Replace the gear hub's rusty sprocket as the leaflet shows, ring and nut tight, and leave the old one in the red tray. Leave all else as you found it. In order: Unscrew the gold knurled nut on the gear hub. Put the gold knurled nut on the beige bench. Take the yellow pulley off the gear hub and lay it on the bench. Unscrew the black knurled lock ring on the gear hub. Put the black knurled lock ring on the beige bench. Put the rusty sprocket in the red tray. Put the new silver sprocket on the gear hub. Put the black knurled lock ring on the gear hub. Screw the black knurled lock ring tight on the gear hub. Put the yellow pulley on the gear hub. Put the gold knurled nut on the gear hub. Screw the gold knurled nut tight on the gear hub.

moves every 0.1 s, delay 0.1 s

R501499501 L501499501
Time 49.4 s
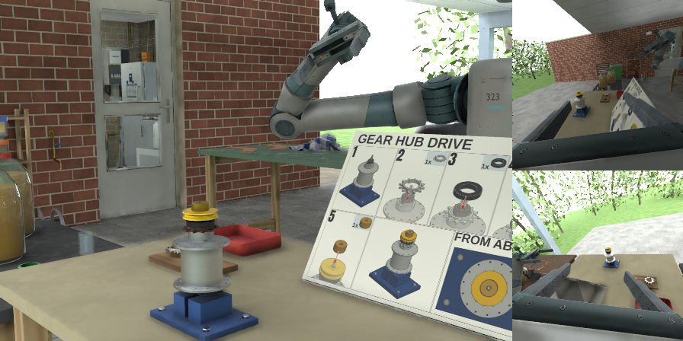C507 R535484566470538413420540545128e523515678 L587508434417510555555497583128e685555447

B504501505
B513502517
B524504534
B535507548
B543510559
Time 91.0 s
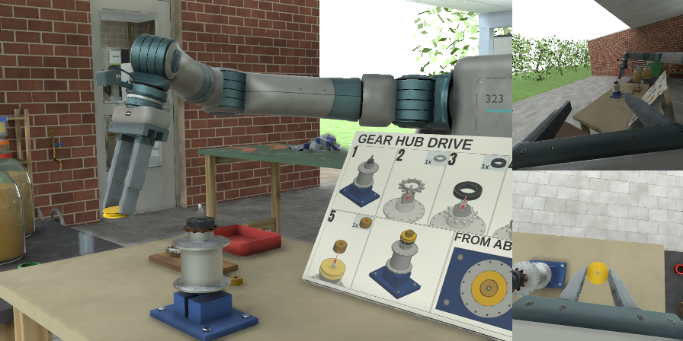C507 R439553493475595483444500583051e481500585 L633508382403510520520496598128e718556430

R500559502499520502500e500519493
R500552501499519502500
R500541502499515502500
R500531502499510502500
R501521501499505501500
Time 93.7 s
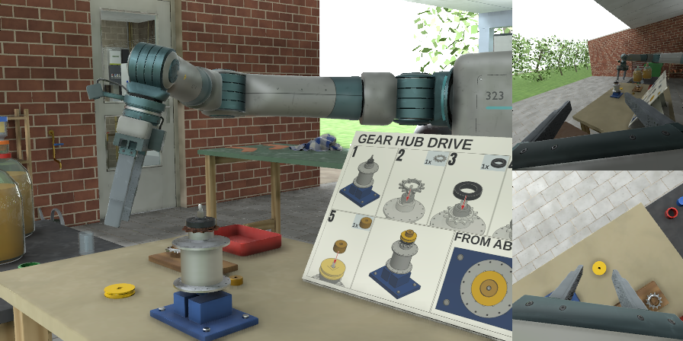C507 R440549493476597492501508600073e481497579 L633508382403510520520496598128e718555431

R536461472498522492500
R544473465499522492500
R549487461499522493500
R550495459500522492497e512493457
R548502461500522493507
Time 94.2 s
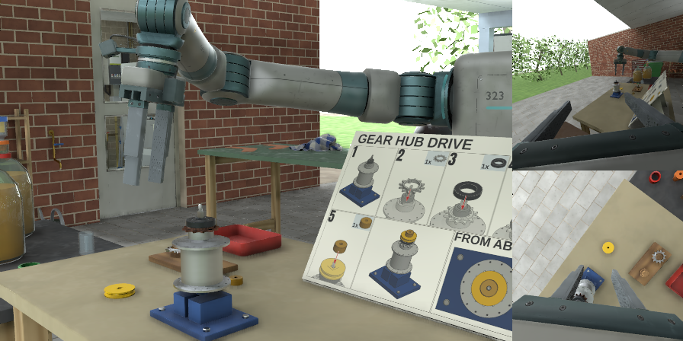C507 R457533478488599496539509592064e484489560 L633508382403510520520496598128e718555430

R545504463500522492500
R539504468500522493500
R532504475501521493500
R522506484501516495500
R513507491500510496503
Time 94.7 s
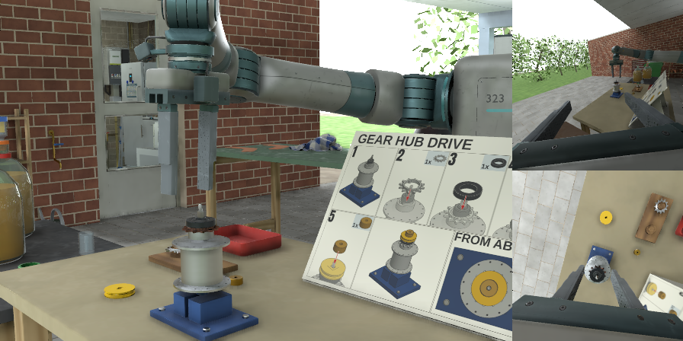C507 R475535464498600500567502574064e489489545 L633508382403510520520496598128e718556430

R506506497500505498500
R502502500500502499495
hold
hold
hold
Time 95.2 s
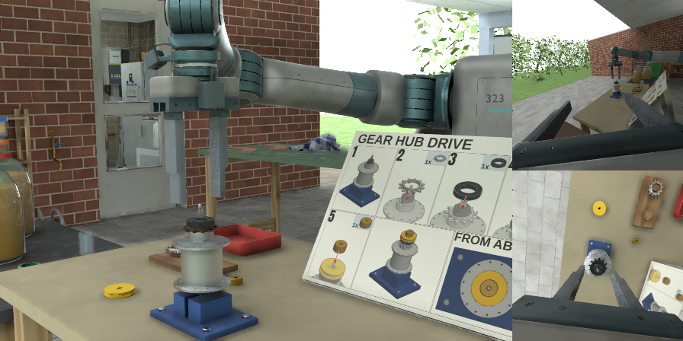C507 R477537462500600500572500569062e489490544 L633508382403510520520496598128e718556430

hold
R501507501
R501514501
R501520501
R500520501
R500517501
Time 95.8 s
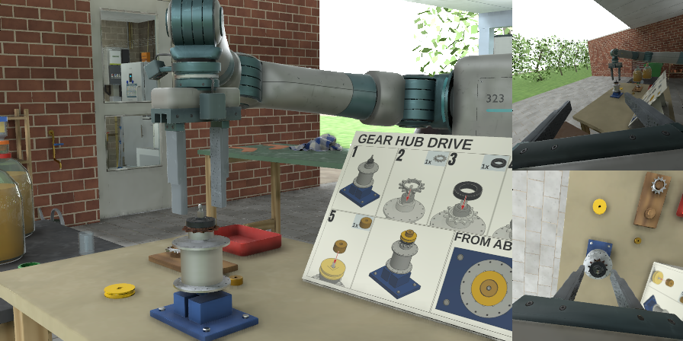C507 R477542462500600500572500570062e489492544 L633508382403510520520496598128e718556430

R500511502
R501506502499500500500
hold
hold
R500499501500500500460
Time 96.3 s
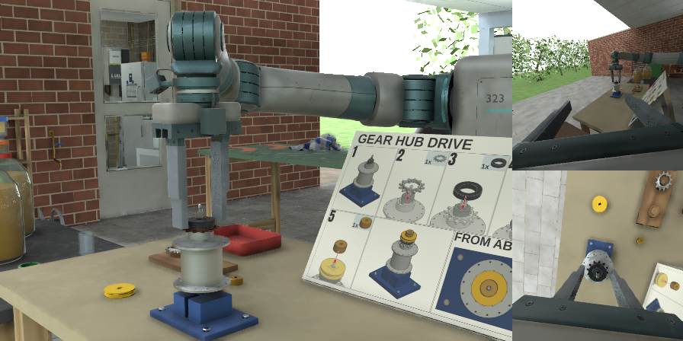C507 R477546462500600499572500570062e488495546 L633508382403510520520496598128e718556430

R500499501500500500460
R500499501500500500460
R500499501500500500490
R500499501500496500490
R500498501500477500490
R500498501500455500500
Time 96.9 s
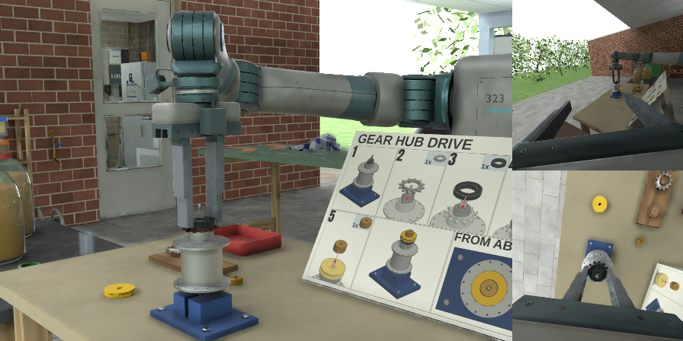C507 R477546462500600500570500572043e488495545 L633508382403510520520496598128e718556430

R500498501500439500500
R500498501500433500500
R500498501500432500500
R500498501500431500500
R500498501500431500500
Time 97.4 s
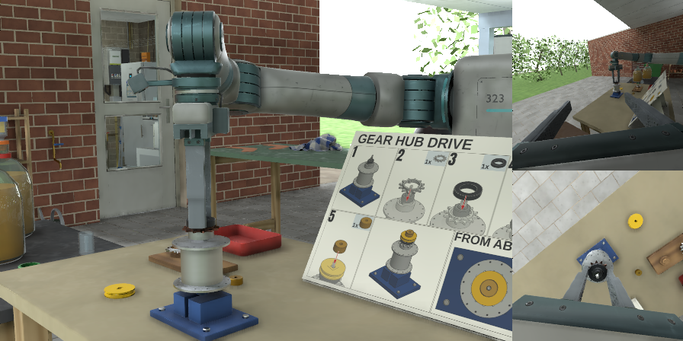C507 R477546462500600500495500600043e488495545 L633508382403510520520496598128e718556430

R500498501500431500500
R500498501499432500500
R500498502499432500500
R500498501499432500500
R500498501499431500500
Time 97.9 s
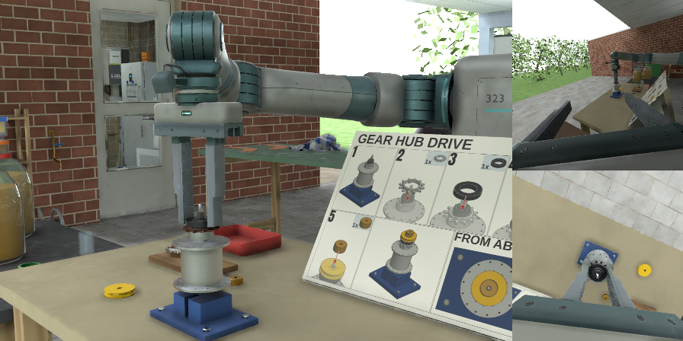C507 R477546462500600500407500537043e488495545 L633508382403510520520496598128e718556430

R500497501499431500500e501497498
R500497501500431500500
R500497501500432500500
R500497501500432500500
R500497501500432500500
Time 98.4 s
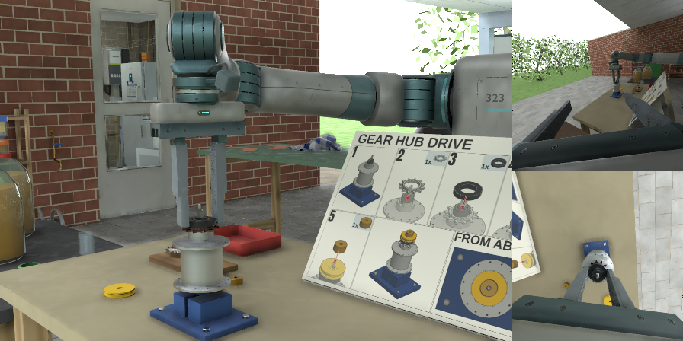C507 R477546462500600500421500438043e488495545 L633508382403510520520496598128e718555430

R500498501500431500500
R500498501500431500500
R499497501499431500500
R499497501499431500500
R499497501499432500500
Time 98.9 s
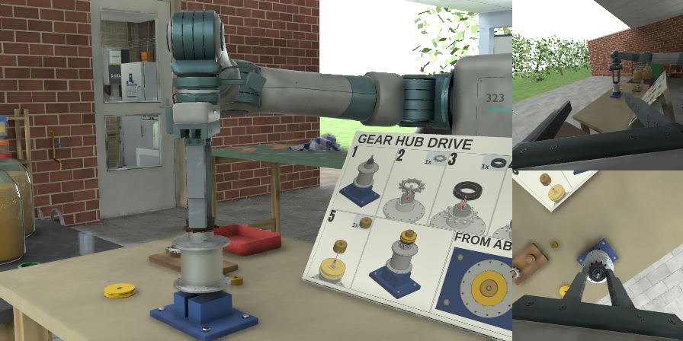C507 R477546462500600500503500400043e488495545 L633508382403510520520496598128e718555430

R499497501499432501500
R499497501499435501500
R500497501499453501500
R500497500499474500514
R500497500499490500511
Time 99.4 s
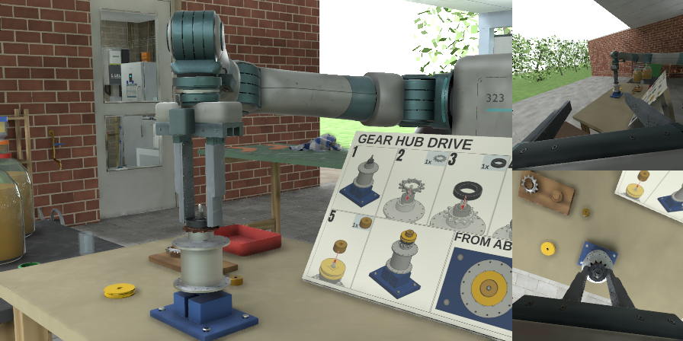C507 R477546462500600500586500449044e488495545 L633508382403510520520496598128e718555430

hold
hold
R500500502500504500500
R500500501500524500500
R500500501500545500500e501498497
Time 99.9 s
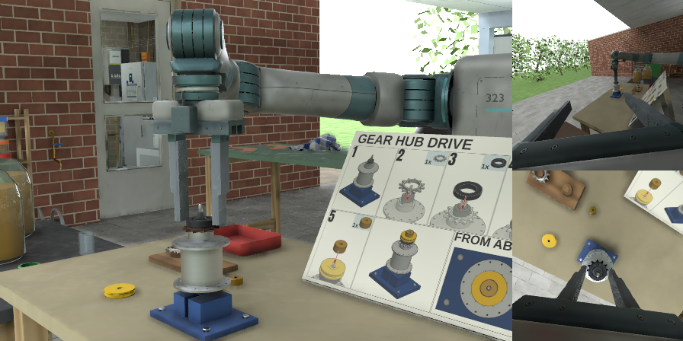C507 R477545462500600500587500451054e488495545 L633508382403510520520496598128e718555430

R501499501500561500500
R501499502500566500500
R501499502500568500500
R500499501500568500500
R500499500500568500500
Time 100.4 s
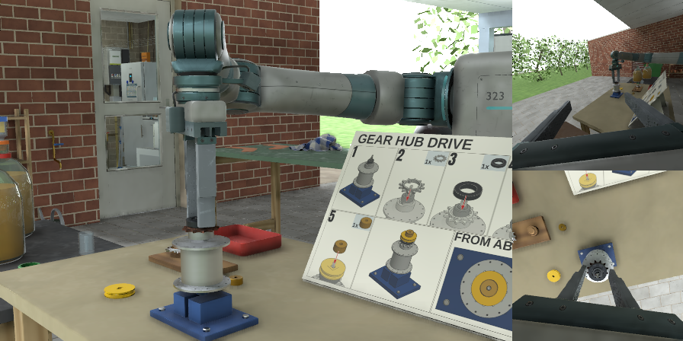C507 R477546462500600500514500401054e488495545 L633508382403510520520496598128e718555431

R501499501499568500500
R501499501499568500500
R500499502499568499500
R500499502500568499500e502497497
R500500502500568499500
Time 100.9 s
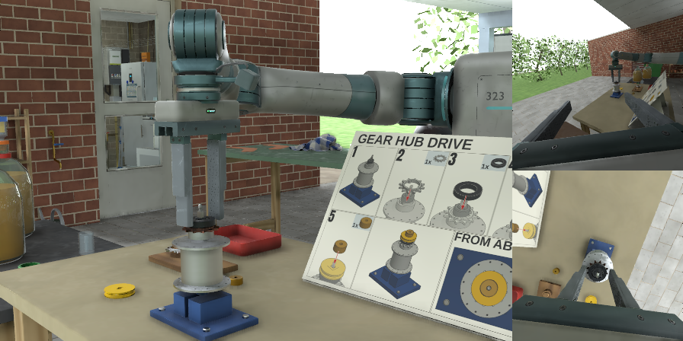C507 R477545462500600500422500438054e488495545 L633508382403510520520496598128e718555430

R500499501500568500500
R501498501500568500500
R500499501500568500500
R500499501500568500500
R500500501500568500500
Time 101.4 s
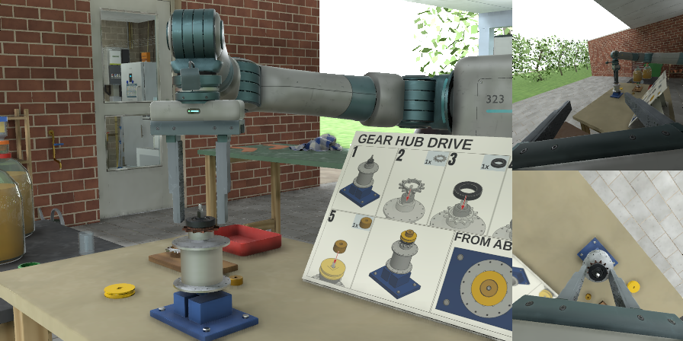C507 R477545462500600500406500535054e488494545 L633508382403510520520496598128e718556430

R500500502500568500500
R500500502500568500500
R500499502500569500500
R500499501500569500500
R501499501500568500500
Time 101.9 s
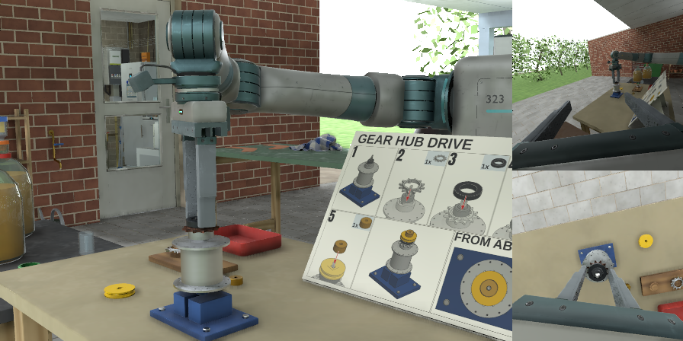C507 R477546462500600500473500596054e488494545 L633508382403510520520496598128e718556430

R501499501500568500500
R500499501500568500500
R500499501500568500500
R500499502500564500500
R501499502500545500500
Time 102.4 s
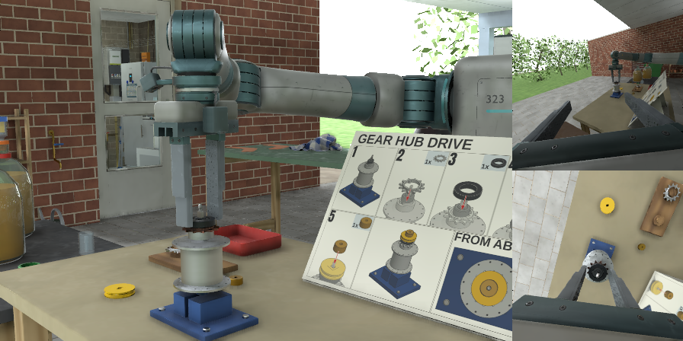C507 R477546462500600500569500572054e488495545 L633508382403510520520496598128e718556430

R501499502500523500500
hold
R500499501
hold
R500499501500500500460
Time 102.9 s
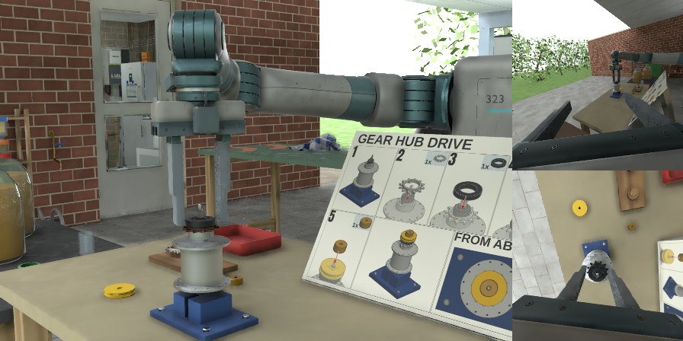C507 R477546462500600500592500539054e488495545 L633508382403510520520496598128e718556430

R500499501500500500460
R500499501499500500460
R500499501499500500490
R500499501500496500490
R500499501500477500490
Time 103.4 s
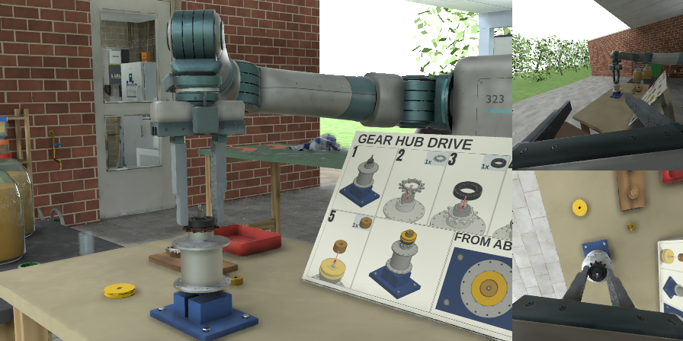C507 R477546462500600500592500540043e488495545 L633508382403510520520496598128e718556430

R500499501500455500500
R500499501500440500500e501497499
R500499501500434500500
R501499501500433500500
R501498501500432500500
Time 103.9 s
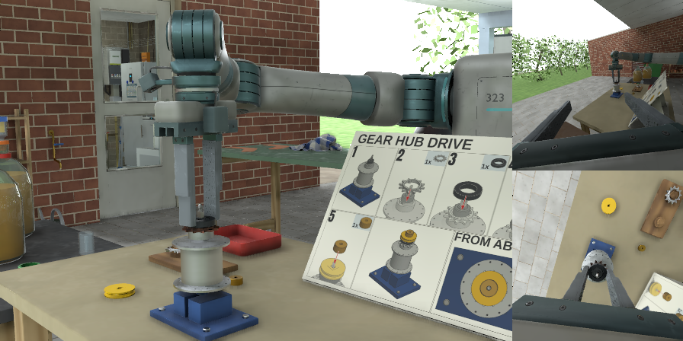C507 R477546462500600500542500591043e488494545 L633508382403510520520496598128e718555430

R501498501500432500500
R501498501500432500500
R501498501500432500500
R501498501500432500500
R501498501500432500500
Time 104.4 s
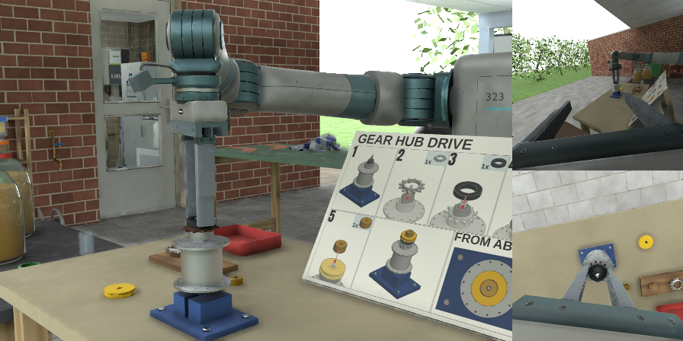C507 R477546462500600500443500582043e488494545 L633508382403510520520496598128e718555430

R501498501500432500500
R501498501499432500500
R501498502499432500500
R501498502499432500500
R501498502500432500500
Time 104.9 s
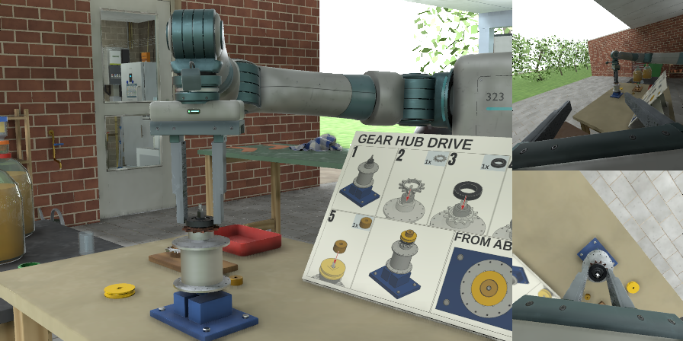C507 R477546462500600500400500493043e488495545 L633508382403510520520496598128e718555430

R501498502500432501500
R501498502500432501500
R501498501500432501500
R501498501500432501500
R501498501500432501500
